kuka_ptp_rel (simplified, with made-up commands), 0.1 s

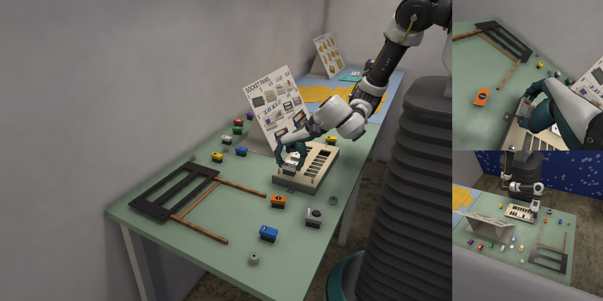R joints -18 19 121 -20 -99 89, 275 -403 96, 5 0 -100, 10 -100 1, 39, tips 15 19 124, 24 73 125, 6 73 125, -10 43 56, -22 42 51. Torso joints 418. Base. Camera 1018 -58 599, -68 -55 -48, -61 79 -4

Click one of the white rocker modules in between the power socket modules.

PTP_REL {A1 -4.06, A2 2.87, A3 1.94, A4 1.78, A5 0.85, A6 3.45}
GRIP(24.2)
